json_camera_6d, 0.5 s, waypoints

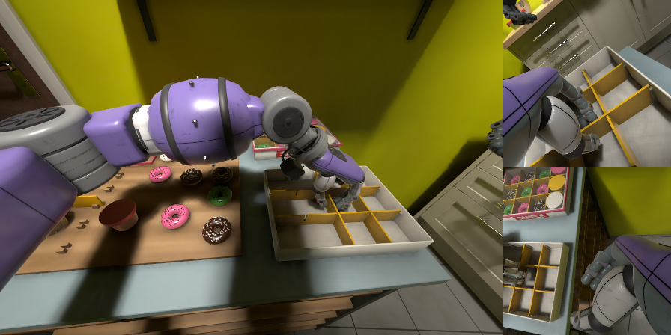R 420 -37 256, -65 76 5, -2 -8 100, 39, tips 15 20 124, 21 74 125, 4 74 125, -12 75 122. L 167 72 352, 10 76 64, -99 8 6, 15, tips 15 -32 124, 24 -62 125, 6 -62 125, -10 -41 62. Base. Camera 319, 0 -76 -65
{"right": {"position": [0.420, -0.037, 0.256], "rotation": [-0.761, -0.645, -0.068, -0.021, -0.081, 0.996], "gripper": 0.039, "thumb": [0.015, 0.020, 0.124], "index": [0.021, 0.074, 0.125], "middle": [0.004, 0.074, 0.125], "ring": [-0.012, 0.075, 0.122]}, "left": {"position": [0.167, 0.072, 0.352], "rotation": [0.001, 0.646, -0.764, -0.995, 0.077, 0.064], "gripper": 0.015, "thumb": [0.015, -0.032, 0.124], "index": [0.024, -0.062, 0.125], "middle": [0.006, -0.062, 0.125], "ring": [-0.010, -0.041, 0.062]}, "base": [0.000, 0.000, 0.000]}

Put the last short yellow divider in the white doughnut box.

{"right": {"position": [0.420, -0.037, 0.255], "rotation": [-0.761, -0.645, -0.068, -0.020, -0.081, 0.996], "gripper": 0.039, "thumb": [0.015, 0.020, 0.125], "index": [0.021, 0.074, 0.125], "middle": [0.004, 0.074, 0.125], "ring": [-0.012, 0.075, 0.122]}, "left": {"position": [0.167, 0.067, 0.348], "rotation": [0.001, 0.646, -0.764, -0.995, 0.077, 0.064], "gripper": 0.016, "thumb": [0.015, -0.031, 0.124], "index": [0.024, -0.061, 0.125], "middle": [0.006, -0.062, 0.125], "ring": [-0.010, -0.040, 0.066]}, "base": [0.000, 0.000, 0.000]}
